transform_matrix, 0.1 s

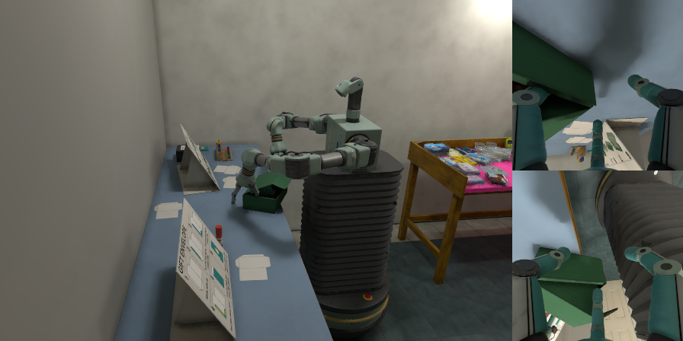R 331 -167 95, -9 39 -92, -83 48 29, 90, tips 0 -53 146, 46 26 146, -45 26 146. L 568 70 65, 18 -27 -95, 72 70 -6, 100, tips 0 58 147, 50 -32 147, -50 -29 147. Base. Camera 710 1680 896, -12 -91 -40, -99 13 0
right matrix: -0.553 -0.828 -0.087 0.331 -0.783 0.482 0.394 -0.167 -0.285 0.286 -0.915 0.095; gripper: 0.090; thumb: 0.000 -0.053 0.146; index: 0.046 0.026 0.146; middle: -0.045 0.026 0.146
left matrix: -0.674 0.715 0.184 0.568 0.665 0.697 -0.268 0.070 -0.320 -0.058 -0.946 0.065; gripper: 0.100; thumb: 0.000 0.058 0.147; index: 0.050 -0.032 0.147; middle: -0.050 -0.029 0.147
base: 0.000 0.000 0.000

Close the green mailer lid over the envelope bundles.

right matrix: -0.494 -0.851 -0.179 0.291 -0.817 0.383 0.430 -0.145 -0.297 0.359 -0.885 0.062; thumb: 0.000 -0.052 0.146; index: 0.046 0.027 0.146; middle: -0.046 0.026 0.146
left matrix: -0.667 0.713 0.217 0.570 0.678 0.702 -0.220 0.071 -0.309 0.000 -0.951 0.060; gripper: 0.099; index: 0.060 0.000 0.142
